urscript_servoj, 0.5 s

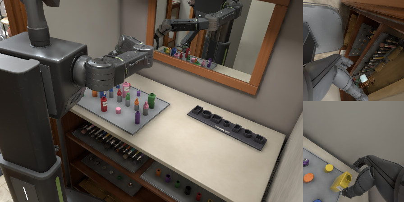R joints 83 14 -94 57 104 -48 -29, 630 17 941, 0 0 -100, 42 91 0, 59, tips 13 3 105, 20 76 106, 5 75 105, -8 34 56, -18 33 50. L joints -54 7 2 98 106 -49 56, 147 115 714, 64 -73 22, -5 25 97, 81, tips 13 10 103, 18 -89 104, 3 -90 105, -11 -90 102, -24 -88 86. Torso joints 743. Base. Camera -605 -594 1621, 80 23 -56, 32 -94 8
servoj([1.4435, 0.2424, -1.6346, 1.0019, 1.8155, -0.8352, -0.5057]) # right
rq_move(67) # right
set_thumb([0.013, 0.003, 0.105]) # right
set_index([0.020, 0.076, 0.106]) # right
set_middle([0.005, 0.075, 0.105]) # right
set_ring([-0.008, 0.034, 0.056]) # right
set_little([-0.018, 0.033, 0.050]) # right
servoj([-0.9503, 0.1235, 0.0400, 1.7023, 1.8574, -0.8625, 0.9710]) # left
rq_move(0) # left
set_thumb([0.013, 0.010, 0.103]) # left
set_index([0.018, -0.089, 0.104]) # left
set_middle([0.003, -0.090, 0.105]) # left
set_ring([-0.011, -0.090, 0.102]) # left
set_little([-0.024, -0.088, 0.086]) # left
set_torso([0.743])
set_base([0.000, 0.000, 0.0000])

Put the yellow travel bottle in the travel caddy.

servoj([1.4179, 0.2249, -1.6277, 0.9659, 1.8187, -0.8307, -0.5423]) # right
rq_move(66) # right
set_middle([0.005, 0.076, 0.105]) # right
set_little([-0.017, 0.033, 0.050]) # right
set_base([0.000, 0.000, 0.0004])
